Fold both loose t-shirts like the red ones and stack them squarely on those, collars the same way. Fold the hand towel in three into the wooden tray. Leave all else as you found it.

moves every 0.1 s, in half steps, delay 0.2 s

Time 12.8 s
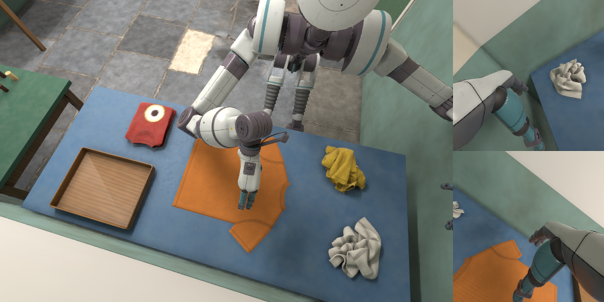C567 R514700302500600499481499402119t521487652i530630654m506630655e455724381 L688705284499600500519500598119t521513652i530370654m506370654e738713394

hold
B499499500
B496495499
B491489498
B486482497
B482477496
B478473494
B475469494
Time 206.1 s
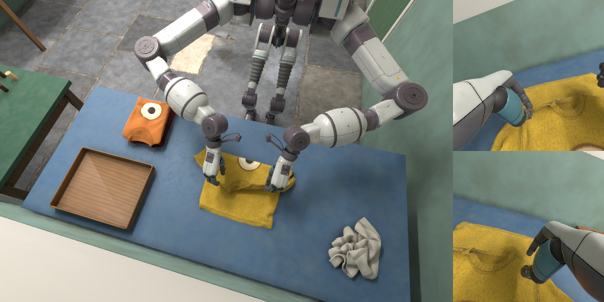C567 R486747323522596484454495411017t521532653i523584655m509555593e412687444 L537743313471595488506514599000t519450651i525433654m509444578e665689382

R506512490504500498500
R502518494
R500524498
R500526500
R500526500
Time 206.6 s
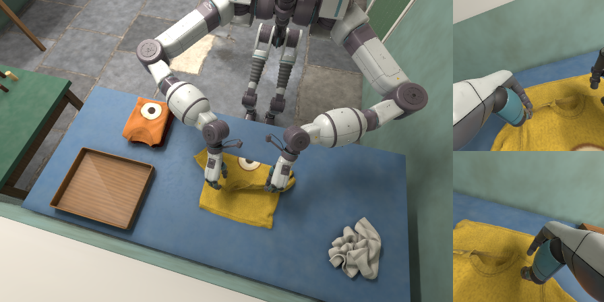C567 R487750321523597488454500411018t521531653i523585655m509555593e414688441 L537743313471595488506514599000t519450651i525433654m509444578e665689382

R500524500
R500518500
R500510500
hold
hold
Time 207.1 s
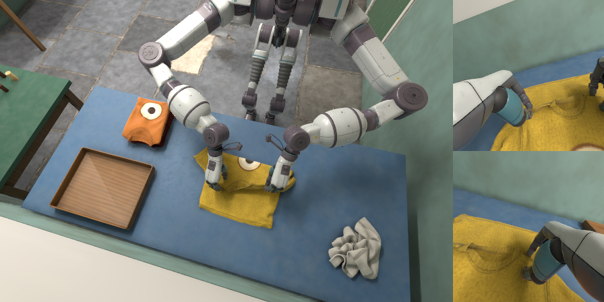C567 R487756321523597488454500411018t521531653i523585655m509555593e415691442 L537743313471595489506514599000t519450651i525433654m509444578e665689382

R502502502
R502502504t500502500i500498500e500492498
R502502506t500504499m500499499e498492500
R502500506t500508499i501493499m500499497e498496502
R504502506t501514497i502487497m500499496
R504500504t501520495i503481495m500499496 L500498500
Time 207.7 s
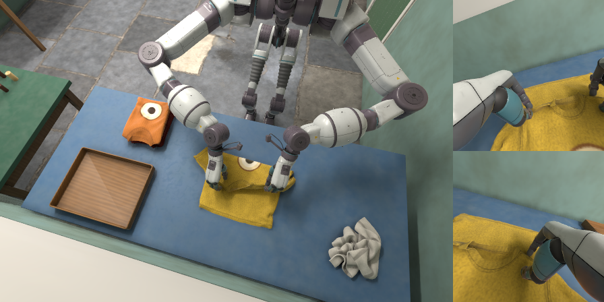C567 R488756321523597488454500411015t522533653i523583655m509554593e415690442 L537743313471595489506514599000t519450651i525433654m509444578e665689382

R504502506t502520494i503481494m500500496
R502500506t501515495i502486495m500500496
R502500506t501512496i502489496m500500496
R502500504t501513496i502488496m500500496
R502502504i502487495m500500496
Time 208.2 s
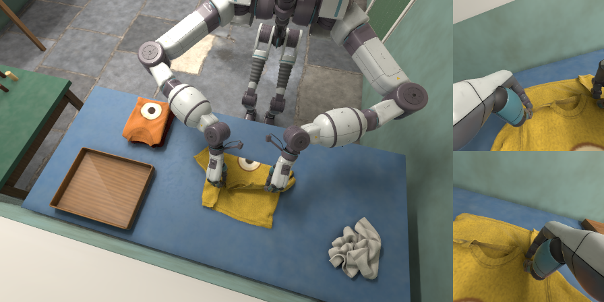C567 R488756323523596488454500411000t523549650i525569651m509554586e414690442 L537743313471595489506514599000t519450651i525433654m509444578e665688382

R502500504t501514495i502485495m500500496
R502500506t501515495m500500497
R504500506i503484494m500501497
Rt502516494i503484494
Rm500502498
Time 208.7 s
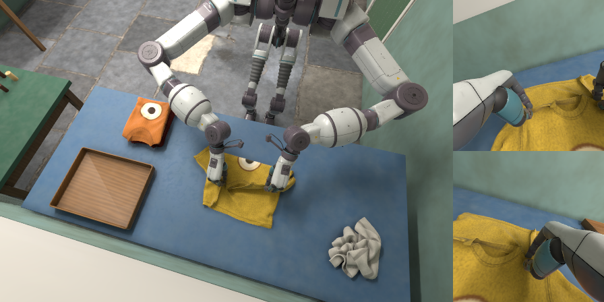C567 R489756324523597488454500411000t523549651i525568653m509554581e414690443 L537743313471595489506514599000t519450651i525433654m509444578e665688382

Rt501516494
Rt501517494i502483493
hold
Ri503483493
Ri503482493
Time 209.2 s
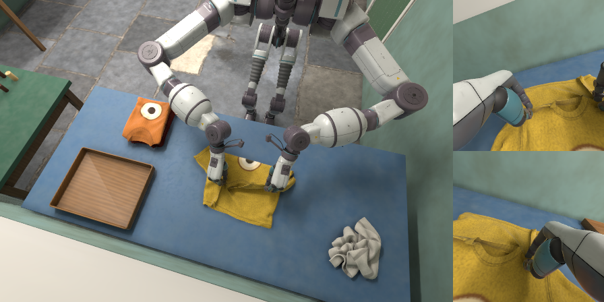C567 R489756324523597488454500411000t522549651i525568653m509556578e414690443 L537743313471595489506514599000t519450651i525433654m509444578e665688382

Rt501517493
hold
R500494502t501518493
R500484504498500502500
R500474504494500502500
R502470506492500502500
R502466506492500502500
R504464506492500502500e492488508
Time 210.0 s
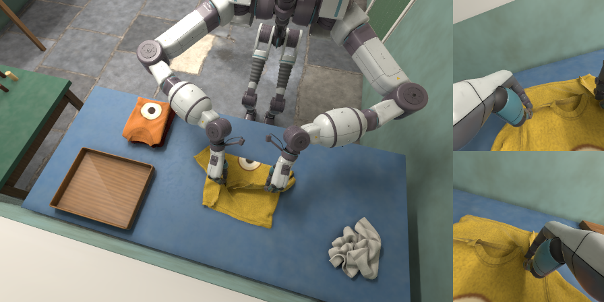C567 R489752325522596484454496411000t522549651i525568653m509556578e413690444 L537743313471595489506514599000t519450651i525433654m509444578e665688382

R502466506492500502500e494486506
R502470506494500502500e494486506
R500478504496500502500
hold
hold
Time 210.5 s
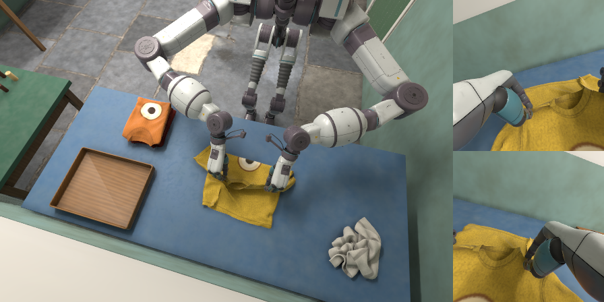C567 R490744326520596479454490412000t522549651i525568653m509556578e411687446 L537743313471595488506514599000t519450651i525433654m509444578e665688382

hold
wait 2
R492508498
R482516495
R476522495
R478520495
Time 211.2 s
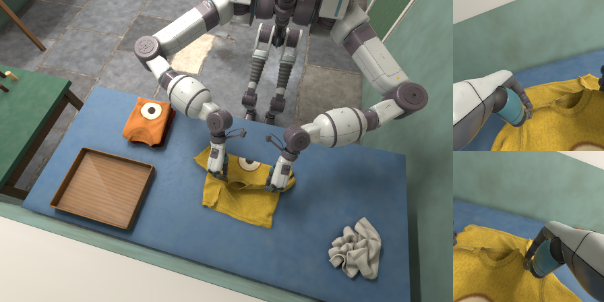C567 R489745326520596479454490412000t522549651i525568653m509556578e411687447 L537743313471595488506514599000t519450651i525433654m509444578e665688382

R478518493
R480518493
R486512498t501512496i502487496m500500502
Rt499501500i500498500m500498508
Rt499490502i499509502m500497510
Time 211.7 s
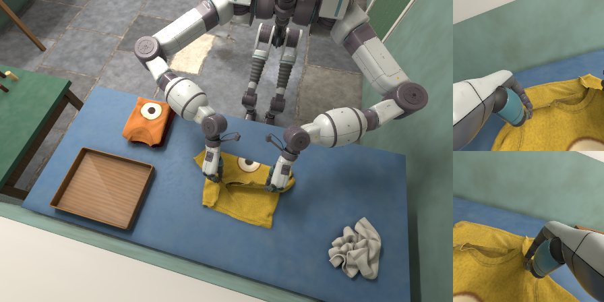C567 R483750325520596479454490412000t522549651i525568653m509556578e410689448 L537743313471595489506514599000t519450651i525433654m509444578e665688382

R500500500t499486501i498514501m499499511
Rt499485501i498515501m499501508
Rt500493500i499507500m499501504
Ri500501500m500500502
Rt500499500i500501500
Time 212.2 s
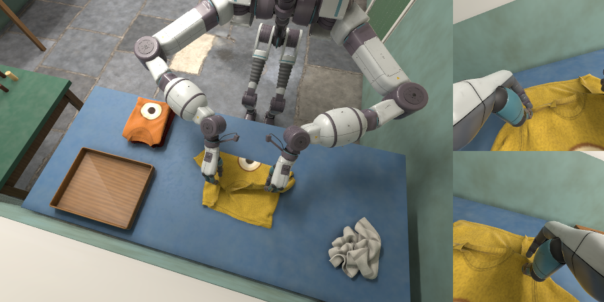C567 R483750325520596479454490412013t521535653i523581655m508554592e410689449 L537743313471595489506514599000t519450651i525433654m509444578e665688382

Rt500496500i499504500
Rt500495500i499505500
hold
hold
Ri500501500
hold
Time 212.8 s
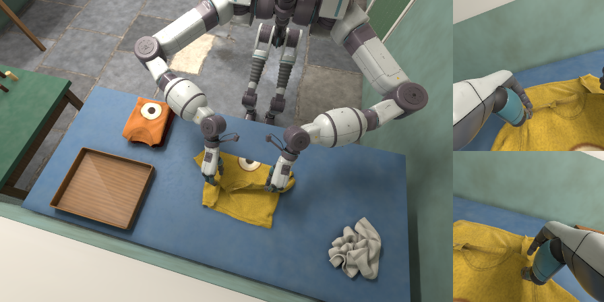C567 R483750325520596479454490412020t521530653i523587655m509554593e410689449 L537743313471595489506514599000t519450651i525433654m509444578e665688382

hold
R500496500
R494470502i500499500e496480500
R488444502t500501500e490466506
R480442503500494502500t500502500i500497499m500500499
R476462507504486502500t500500501i500499500m500501500
R468482511508478504500t500501500i500498500m500500499
R459490515508474504500t500504499i500496499m500500497
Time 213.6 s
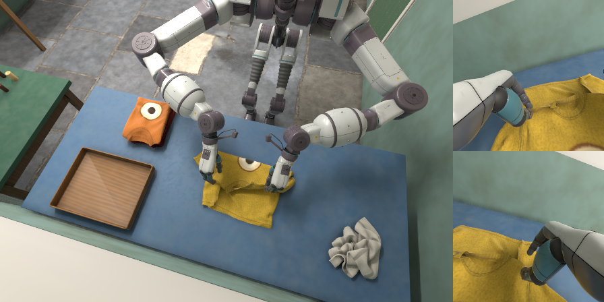C567 R480741325520596479456490411018t521531653i523585654m509554592e407683451 L537743313471595488506514599000t519450651i525433654m509444578e665688382

R453494520508470504500t500501500i500501500m500500501
R451494524508470504500t500499500i500502500e475474541 L500500500
R451494524508470504500m500500502
R453496524508472502500
R457496521508474502500
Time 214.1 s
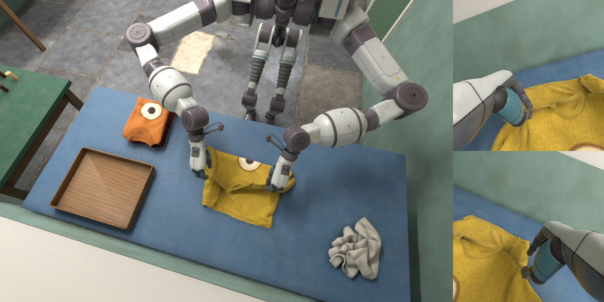C567 R470739331519598491479495402018t521532653i523585654m509554593e401678460 L537743313471595489506514599000t519450651i525433654m509444578e665689382

R463498517508478502500
R478498511506486502500
hold
hold
hold
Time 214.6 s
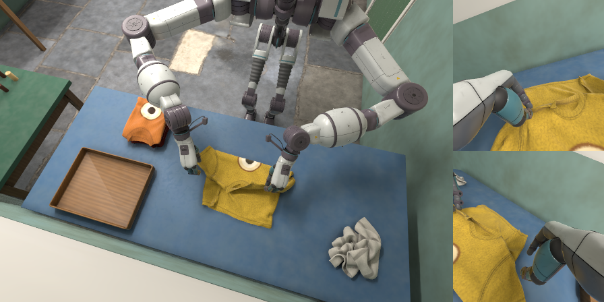C567 R461738336518598499497500400019t521531653i523585654m509554593e399676465 L537743313471595488506514599000t519450651i525433654m509444578e665689382

R502504498500510500500
R502508498500520498500
R504512500500526498500
R504512500498528498500e502502496
R506514500498530498500e504504492
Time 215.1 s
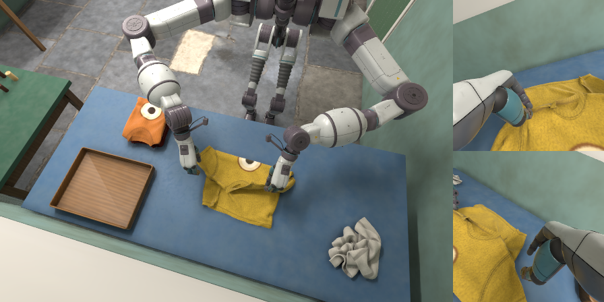C567 R461739335518598498489500401019t521531653i523585654m509554593e399677464 L537743313471595489506514599000t519450651i525433654m509444578e665689382

R506512498500532498500e504508492
R506516500500532496500e506510488
R506514498500532498500
R506514500500534498500
R508514498500534498500
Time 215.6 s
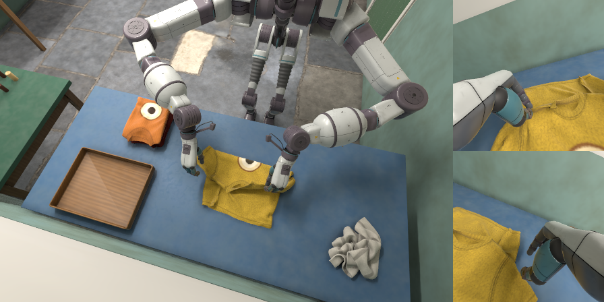C567 R463743335520598492462500407019t521531653i523585654m509554593e401679462 L537743313471595489506514599000t519450651i525433654m509444578e665689382

R506516500500534498500
R506514500500534498500
R506514498500534498500e513508476
R506514498500532498500e515506474
R506514498500530498500e517508473
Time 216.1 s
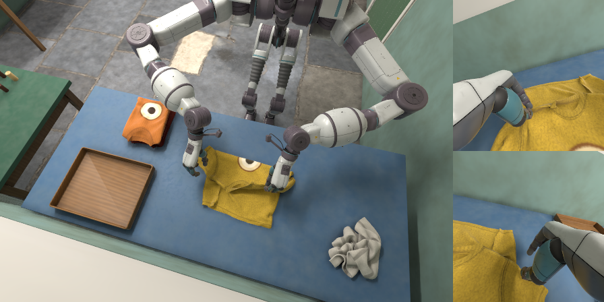C567 R464746334520597486436502423019t521531653i523585654m509554593e404682457 L537743313471595489506514599000t519450651i525433654m509444578e665689382

R506512498500528498500e515510476
R506514500500526498500e517510475
R504512500500524500500
R504514500500514500500
R500520500
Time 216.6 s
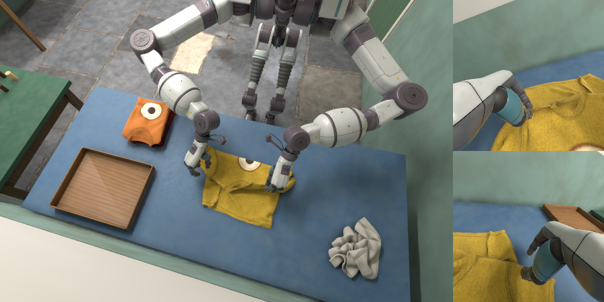C567 R465749334518596481419504441019t521531653i523585654m509554593e407684451 L537743313471595488506514599000t519450651i525433654m509444578e665688382

R500524500
R500526500
R502526500
R502524500
R500514500
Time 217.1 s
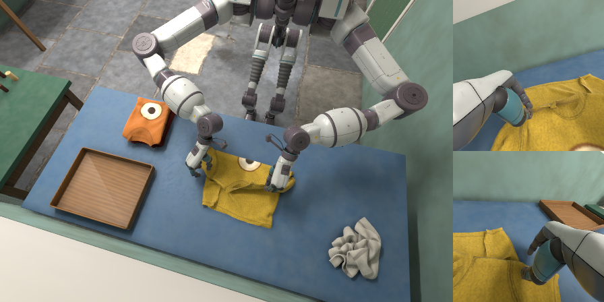C567 R466755334517596480417504445019t521531653i523585654m509554593e408688450 L537743313471595489506514599000t519450651i525433654m509444578e665688382

R500506502500502500500
hold
R500502500
hold
R502504500t499500501
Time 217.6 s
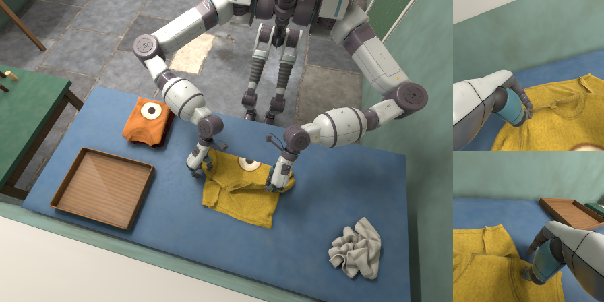C567 R466757334517596480416504445019t522531653i523585654m509554593e408689450 L537743313471595488506514599000t519450651i525433654m509444578e665688382

R504504502t500501500
R504504502t499500500
R504506502t500504499i500496499m500500499
R504504502t500511498i501488498m500500496
R506504504t501513497i502487497
Rt501518496i502484496m500500496
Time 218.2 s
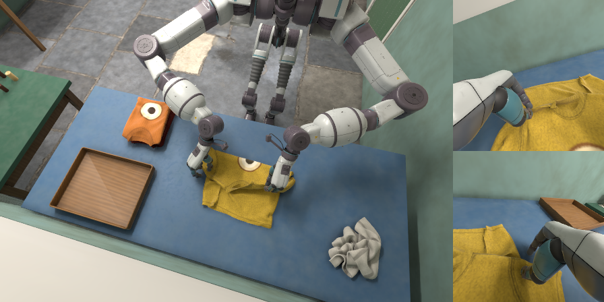C567 R466757334517596480416504445015t522534653i523584654m509554592e408689450 L537743313471595488506514599000t519450651i525433654m509444578e665688382

R504504502t501514496i502488496m500500496
R504502502t499492503i499508503m500500504
R506500502t499489503e500494498
R504500502t499499501i499501501m500500503
R506502502t500513496i502485496m500500496
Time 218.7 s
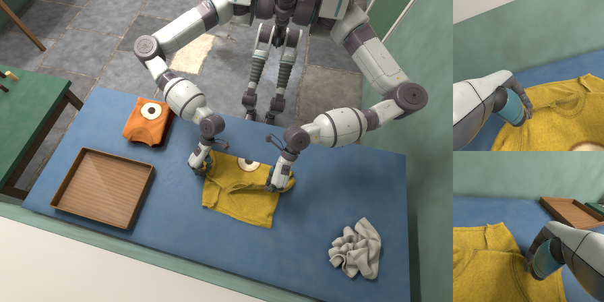C567 R467757335517596480416504445000t523546651i524573652m509554589e409689450 L537743313471595489506514599000t519450651i525433654m509444578e665688382

R504504502t501520494i503479493m500500496
R504502502t499495502i499506502m500500502
Rt499496502i499505502
Rt500505499i501496499m500500501
Rt501516495i503482494m500500496
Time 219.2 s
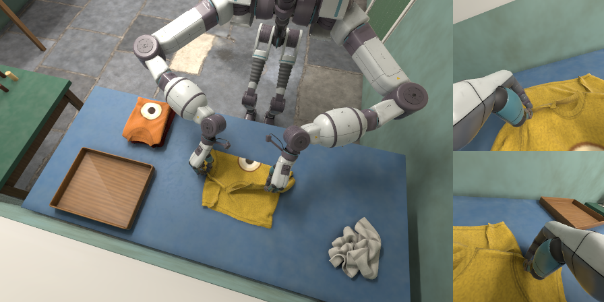C567 R469757336517596480416504445000t522548651i525571653m509554590e409688450 L537743313471595488506514599000t519450651i525433654m509444578e665688382

Rt501518494i503481493
Rt499496502i499505502m500500503
Rt500506499i501495499m500500502
Rt501515495i502486495m500500498
Rt502519493i504481493
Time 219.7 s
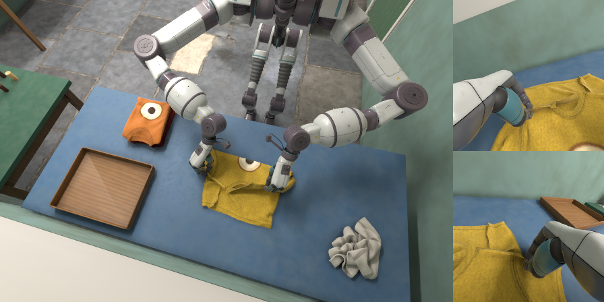C567 R469757336517596480416504445000t522549652i525570653m509554590e409688450 L537743313471595488506514599000t519450651i525433654m509444578e665688382

Rm500500496
Rt502519492m500500496
Ri501481492m500500496
R500498500m500500496
R502488504496500502500m500500496
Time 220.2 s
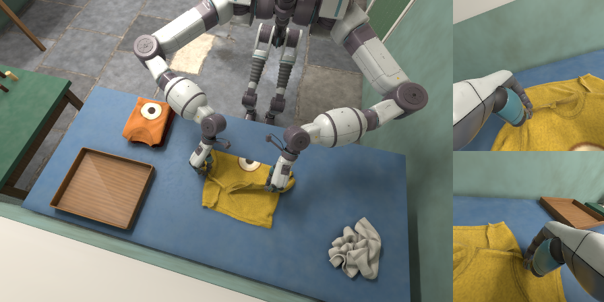C567 R469757336517596480416504445000t523551652i528569654m509554585e409688450 L537743313471595488506514599000t519450651i525433654m509444578e665688382

R502478506494500502500
R504470508492500502500m500501497
R506468508492500502500
R506470508492500504500e494486506
R504472508492500504500
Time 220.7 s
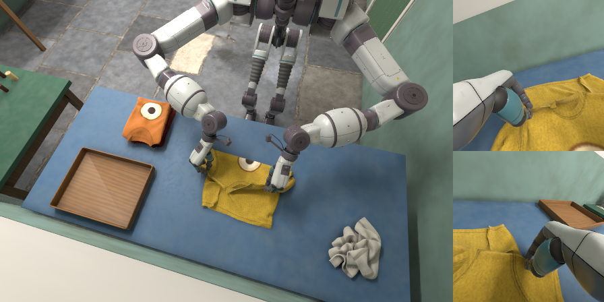C567 R469753337516596476416500445000t521551651i525569653m509555580e407688452 L537743313471595489506514599000t519450651i525433654m509444578e665688382

R504474508494500502500
R504482506496500500500
R502490502
R500498500
hold
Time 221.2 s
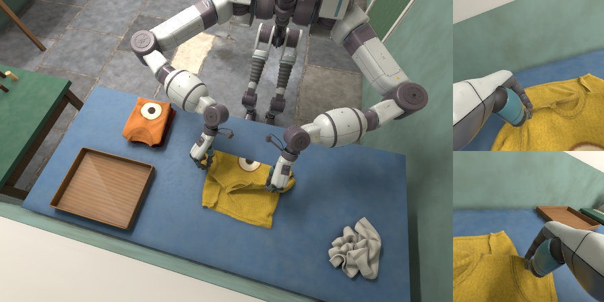C567 R470746339515594471416496445000t521551651i525569653m509555579e406685453 L537743313471595489506514599000t519450651i525433654m509444578e665688382

hold
R502488508496492502500 L502486510498504502500
R504474514492486504500 L505470520496506504500
R503464520488482504500 L509460526494508506500
R503464522488480502500 L507458530494508508500
